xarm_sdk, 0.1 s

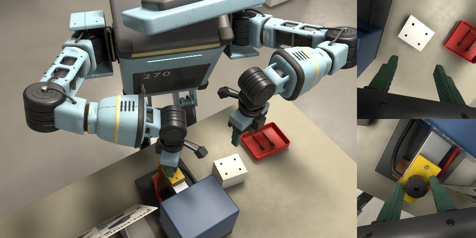R 438 -63 175, 0 0 -100, 91 -41 0, 42. L 422 149 251, 0 0 -100, -51 86 0, 58. Base. Camera 966 -173 1091, -60 14 -79, 21 98 2
right.set_servo_cartesian([438.2, -63.0, 174.7, -180.0, 0.0, 66.1])
right.set_gripper_position(323)
left.set_servo_cartesian([421.7, 149.0, 250.8, 179.9, 0.2, -149.4])
left.set_gripper_position(448)
base.move(0.0, 0.0, 0.0)

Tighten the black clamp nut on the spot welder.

right.set_servo_cartesian([438.0, -62.9, 174.3, -180.0, 0.0, 93.1])
left.set_servo_cartesian([421.4, 148.7, 250.4, 179.9, 0.2, -149.4])
